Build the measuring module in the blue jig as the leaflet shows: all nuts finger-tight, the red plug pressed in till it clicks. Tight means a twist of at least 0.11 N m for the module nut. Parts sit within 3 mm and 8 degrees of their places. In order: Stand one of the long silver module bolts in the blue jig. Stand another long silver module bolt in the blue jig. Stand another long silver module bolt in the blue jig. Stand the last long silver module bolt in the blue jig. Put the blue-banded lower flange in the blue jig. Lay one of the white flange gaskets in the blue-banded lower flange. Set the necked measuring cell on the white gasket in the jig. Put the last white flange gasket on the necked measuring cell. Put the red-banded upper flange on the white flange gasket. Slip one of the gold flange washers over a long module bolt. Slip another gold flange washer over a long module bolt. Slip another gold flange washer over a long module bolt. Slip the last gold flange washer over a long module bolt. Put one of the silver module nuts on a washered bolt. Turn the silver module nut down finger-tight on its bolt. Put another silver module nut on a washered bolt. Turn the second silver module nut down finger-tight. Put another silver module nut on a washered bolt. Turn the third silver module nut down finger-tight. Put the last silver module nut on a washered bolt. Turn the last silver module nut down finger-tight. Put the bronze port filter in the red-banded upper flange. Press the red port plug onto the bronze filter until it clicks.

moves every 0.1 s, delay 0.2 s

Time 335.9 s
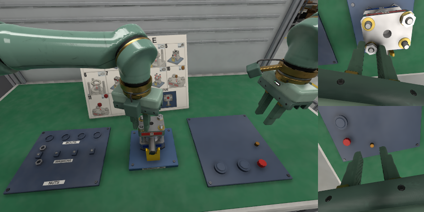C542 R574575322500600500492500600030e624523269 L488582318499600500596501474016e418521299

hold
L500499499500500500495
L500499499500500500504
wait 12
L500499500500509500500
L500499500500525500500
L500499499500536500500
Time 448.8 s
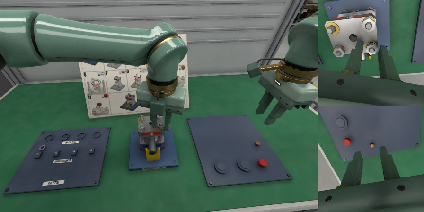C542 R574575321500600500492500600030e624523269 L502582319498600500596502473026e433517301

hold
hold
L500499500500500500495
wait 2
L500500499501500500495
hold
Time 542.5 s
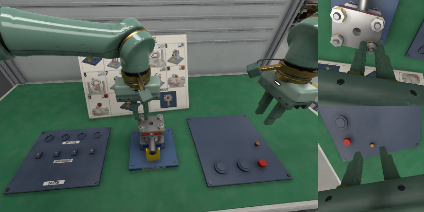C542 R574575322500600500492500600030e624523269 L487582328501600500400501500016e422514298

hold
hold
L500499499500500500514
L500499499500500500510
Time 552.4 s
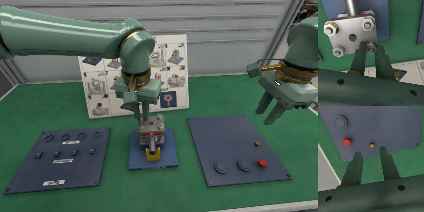C542 R574575322500600500492500600030e624523269 L487582328501600499404501528016e422513298

hold
L500500500
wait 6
L500499499500493500500
L500499499500481500500
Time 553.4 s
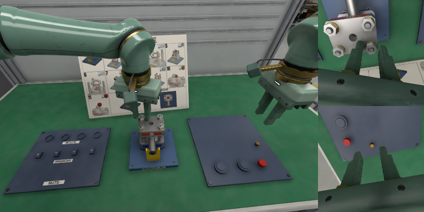C542 R574575322500600500492500600030e624523269 L487582328501600499404501528026e422513298

L499500499500472500500
L499500499500469500500
L500500500500469500500
L500499500500469500500
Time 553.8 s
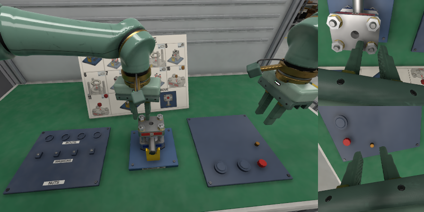C542 R574575322500600500492500600030e624523269 L487582328501600500400501504026e422514298

L500499499500469500500
L500500499500469500500
L500500500500469500500
L500499500500469500500
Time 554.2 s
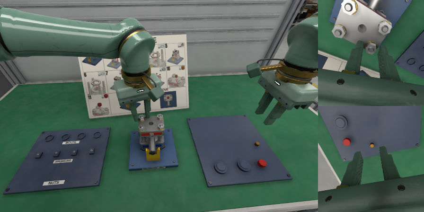C542 R574575322500600500492500600030e624523269 L487582328501600500409501458026e422514298

L500499499501469500500
L500500499501469500500
L500500499500469500500
L500499500500469500500
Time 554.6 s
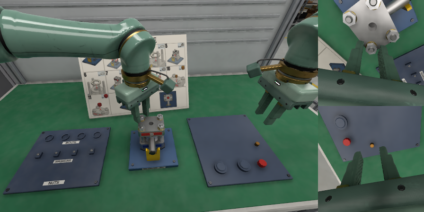C542 R574575322500600500492500600030e624523269 L487582328501600501438501422026e422515299

L500499500500470500500
L500499499500470500500
L500500499500469500500
L500500499500469500500
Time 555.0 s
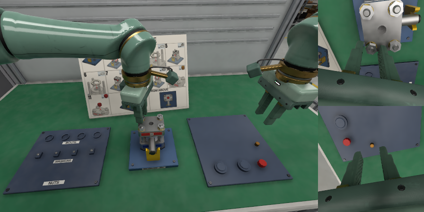C542 R574575322500600500492500600030e624523269 L487582328500600501479501402026e422516299

L500500499500469500500
L499499499500469500500
L499499500500469500500
L500499500500469500500
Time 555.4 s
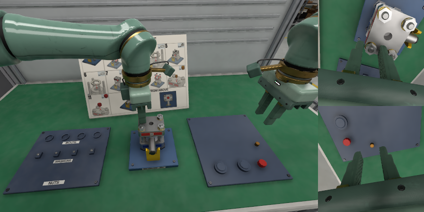C542 R574575322500600500492500600030e624523269 L487582327500600501525501403026e422517299

L500500499500469500500
L500500499500469500500
L500500499500469500500
L500499499500469501500
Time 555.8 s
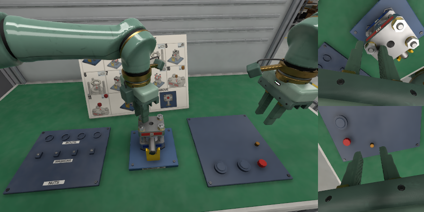C542 R574575322500600500492500600030e624523269 L488582327499600501566501425026e421518300

L500499499500470501500
L500499500501477500500
L500500500501488500500
L500500499500497500500
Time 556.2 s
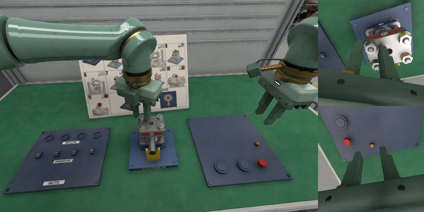C542 R574575322500600500492500600030e624523269 L488582327498600500593502463026e422519300

hold
L499499500
hold
hold
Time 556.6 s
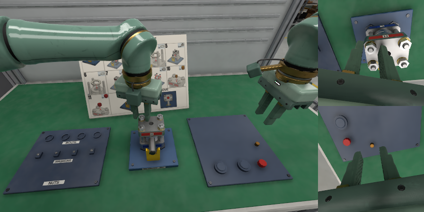C542 R574575322500600500492500600030e624523269 L488582327498600500596502473026e421520300

hold
L500500499500500500495
hold
L500500499500500500495
L500499500
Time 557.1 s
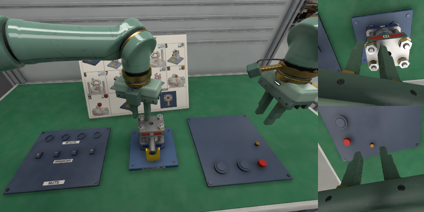C542 R574575322500600500492500600030e624523269 L488582328498600500596502472021e421520300

L500499500500500500495
hold
L500499499500500500495
L500499499500500500504
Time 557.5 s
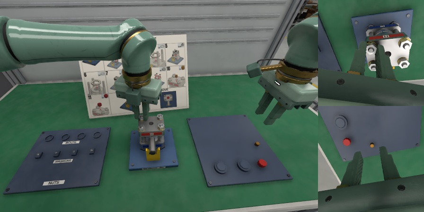C542 R574575322500600500492500600030e624523269 L488582328498600500596502472016e421520300

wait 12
L500499500500509500500
L500499500500525500500
L500499500500536500500
L500499499500539500500
L500499499500540499500
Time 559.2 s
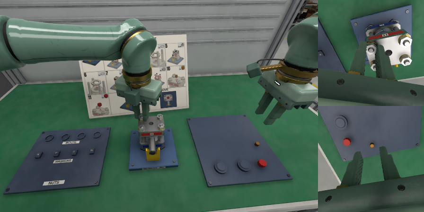C542 R574575322500600500492500600030e624523269 L488582328498600500590502457016e422519300

L500499499500540499500
L500499500500540500500
L500499500500540500500
L500499500500540500500
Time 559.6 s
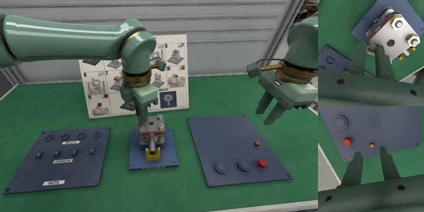C542 R574575322500600500492500600030e624523269 L487582327499600501550501414016e422517299

L500499499500540500500
L500499499500540500500
L500499499500540500500
L500499500500540500500
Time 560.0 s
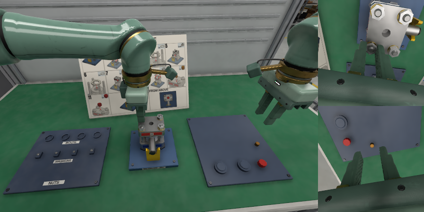C542 R574575322500600500492500600030e624523269 L487582327500600501493501400016e422516299

L500499500500540500500
L500499500500539500500
L500499499500539500500
L500499499500540500500
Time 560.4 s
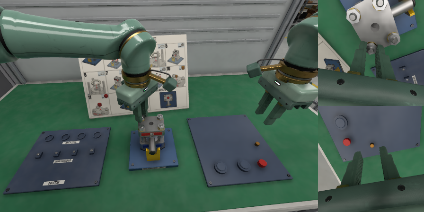C542 R574575322500600500492500600030e624523269 L487582328501600501438501422016e422515299

L500499499500540500500
L500499499500540500500
L500499499500540500500
L500499500500540500500
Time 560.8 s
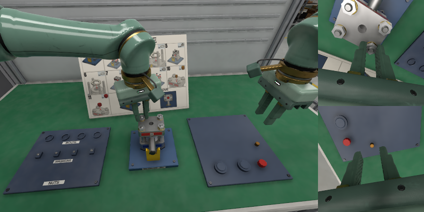C542 R574575322500600500492500600030e624523269 L487582328501600501405502470016e422514298

L500499500500531500500
L500499499500515500500
hold
hold
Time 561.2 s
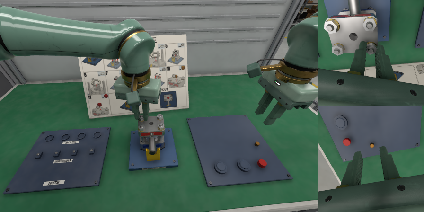C542 R574575322500600500492500600030e624523269 L487582328502600500403502524016e422513298

L500499499500500500515
L500499500500500500510
hold
hold
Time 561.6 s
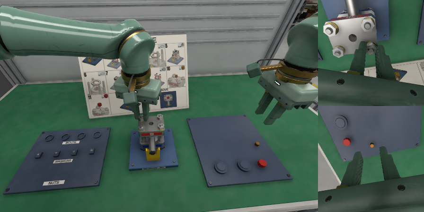C542 R574575322500600500492500600030e624523269 L487582328502600500404502528030e422513298

L500500499
hold
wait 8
L500499499500500500495
hold
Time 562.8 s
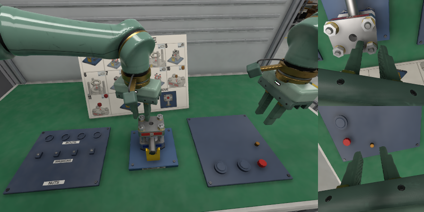C542 R574575322500600500492500600030e624523269 L487582328502600500404502527026e422513298

L500500499500500500495
hold
L500500500500500500495
hold
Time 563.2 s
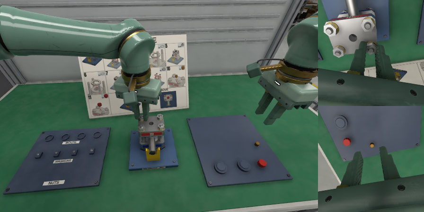C542 R574575322500600500492500600030e624523269 L487582328502600500404502527017e422513298

L500500500500500500495
L500500499500500500504
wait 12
L500499499500500500515
L500499499500500500510
hold
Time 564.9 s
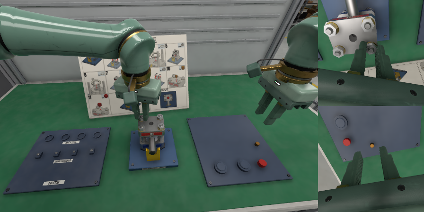C542 R574575322500600500492500600030e624523269 L487582328501600500404502527016e422513298

L500500500
hold
hold
hold
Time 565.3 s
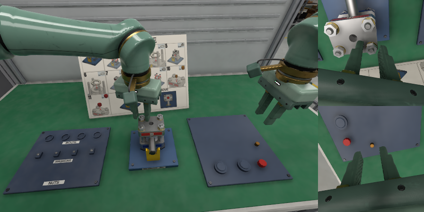C542 R574575322500600500492500600030e624523269 L487582328501600500404502527026e422513298

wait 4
L500499499500493500500
L500499499500481500500
L499499500500472500500
L499500500500469500500
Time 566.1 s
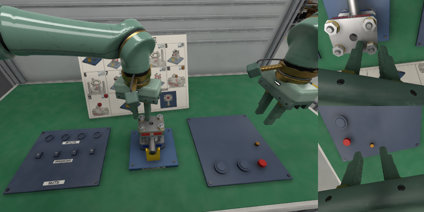C542 R574575322500600500492500600030e624523269 L487582328501600500402501520026e422513298

L500500499500469500500
L500500499500469500500
L500499499500469500500
L500499499500469500500
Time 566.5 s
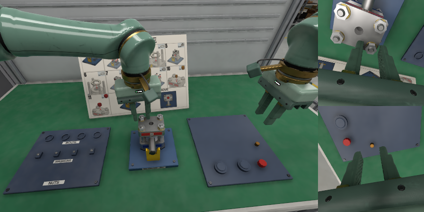C542 R574575322500600500492500600030e624523269 L487582328501600500403501474026e422514298

L500500499500469500500
L500500500500469500500
L500499500500469500500
L500499499500469500500
